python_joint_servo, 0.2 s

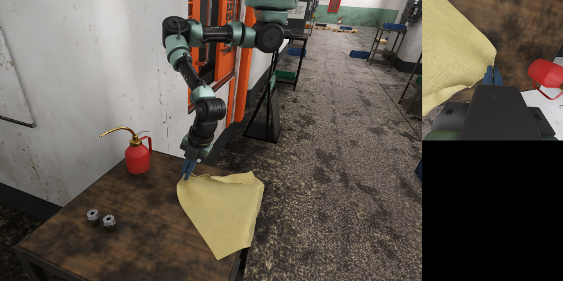R joints 60 93 -118 112 71 -77 56, 418 -123 931, 0 -29 -96, 0 -96 29, 2. Torso joints 681. Camera 958 143 1412, -81 -28 -51, -36 93 5
arm.servo_j([1.047, 1.616, -2.052, 1.949, 1.245, -1.352, 0.984])
arm.gripper.move(0.002)
torso.move(0.681)

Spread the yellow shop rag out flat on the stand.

arm.servo_j([1.045, 1.616, -2.052, 1.950, 1.245, -1.354, 0.986])
arm.gripper.move(0.003)
